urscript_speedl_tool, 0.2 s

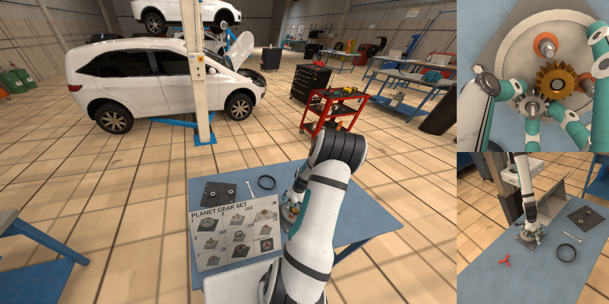R 371 815 510, 1 100 0, -100 1 -2, 33, tips 0 -24 147, 90 -29 145, 14 20 146, -15 20 146, -97 -31 142. Base. Camera 883, 0 63 78, 100 0 0

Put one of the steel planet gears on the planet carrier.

speedl(in_tool([0.000, 0.000, 0.000, 0.00, 0.00, 0.00]), a=5)
rq_move(207)
set_thumb([0.000, -0.052, 0.024])
set_index([0.000, 0.000, 0.000])
set_middle([0.024, 0.038, 0.019])
set_ring([-0.024, 0.041, 0.020])
set_little([0.007, 0.003, 0.010])
set_base([0.000, 0.000, 0.00])
